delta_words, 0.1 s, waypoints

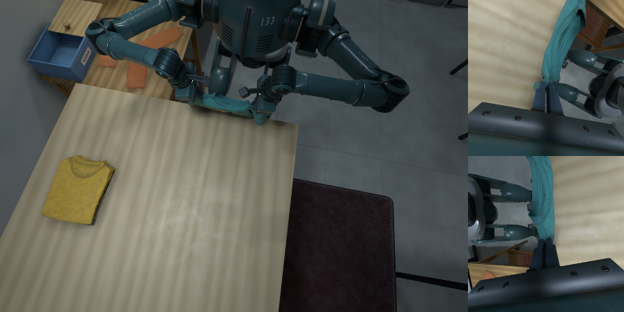R -92 730 478, 31 94 16, -5 19 -98, 4. L 100 731 443, -24 95 20, 5 -20 98, 5. Base. Camera 884, 4 94 33, 100 -4 0

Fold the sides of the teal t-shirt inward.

R left 3 down 12 near 14 tipaway 1 close 4 L left 2 down 12 near 15 tipaway 1 close 1 B500500500
